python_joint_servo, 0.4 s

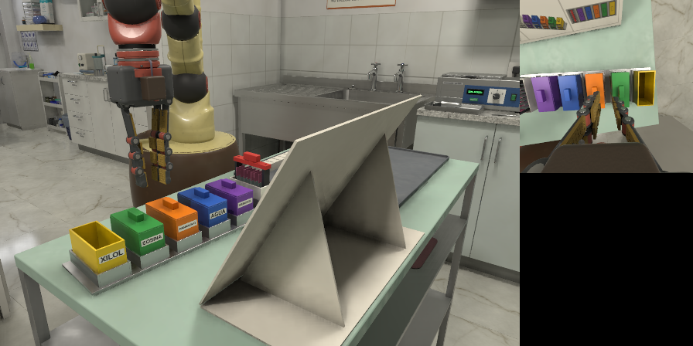R joints 69 28 15 71 1 64 -42, 286 -647 1010, 3 -2 -100, -46 -89 1, 24. Torso joints 156. Base. Camera 654 -1190 1226, -28 90 -32, 95 30 0
arm.servo_j([1.202, 0.487, 0.257, 1.243, 0.020, 1.120, -0.736])
arm.gripper.move(0.024)
torso.move(0.156)
base.move(0.000, 0.000, 0.000)

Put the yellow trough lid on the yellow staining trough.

arm.servo_j([1.106, 0.289, 0.305, 1.437, 0.017, 1.084, -0.592])
arm.gripper.move(0.030)
